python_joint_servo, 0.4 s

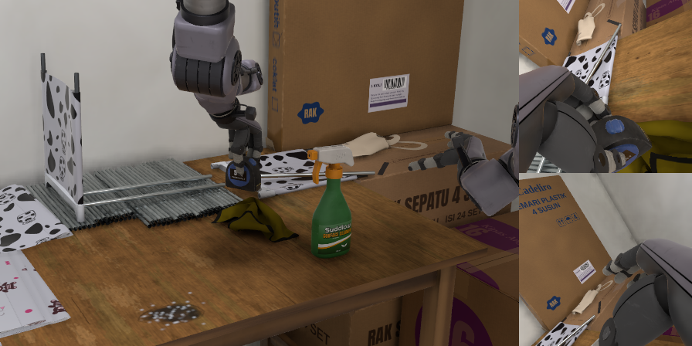R joints -5 0 74 138 -23 -72, 505 -84 213, 61 75 -26, 79 -55 25, 96, tips 15 -12 123, 26 105 124, 5 107 125, -16 106 122, -39 99 105. L joints 18 7 61 23 -45 -27, 562 301 133, 1 0 -100, -96 27 -1, 26, tips 15 -23 124, 22 -64 125, 5 -64 125, -12 -63 121, -31 -61 110. Torso joints 674. Base. Camera -909 -80 655, 92 22 -33, 24 -97 1
right.servo_j([-0.084, 0.000, 1.290, 2.401, -0.408, -1.249])
right.gripper.move(0.096)
right.move_thumb(0.015, -0.012, 0.123)
right.move_index(0.026, 0.105, 0.124)
right.move_middle(0.005, 0.107, 0.125)
right.move_ring(-0.016, 0.106, 0.122)
right.move_little(-0.039, 0.099, 0.105)
left.servo_j([0.310, 0.120, 1.073, 0.401, -0.781, -0.475])
left.gripper.move(0.026)
left.move_thumb(0.015, -0.023, 0.124)
left.move_index(0.022, -0.064, 0.125)
left.move_middle(0.005, -0.064, 0.125)
left.move_ring(-0.012, -0.063, 0.121)
left.move_little(-0.031, -0.061, 0.110)
torso.move(0.674)
base.move(0.000, 0.000, 0.000)

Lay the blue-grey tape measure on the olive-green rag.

right.servo_j([-0.083, 0.000, 1.290, 2.400, -0.407, -1.249])
right.move_index(0.026, 0.106, 0.124)
right.move_little(-0.040, 0.102, 0.103)
left.servo_j([0.310, 0.120, 1.075, 0.398, -0.782, -0.474])
left.gripper.move(0.011)
left.move_thumb(0.018, -0.062, 0.108)
left.move_index(0.020, -0.042, 0.116)
left.move_middle(0.005, -0.054, 0.121)
left.move_ring(-0.011, -0.057, 0.120)
left.move_little(-0.031, -0.062, 0.110)
base.move(0.014, -0.015, 0.000)
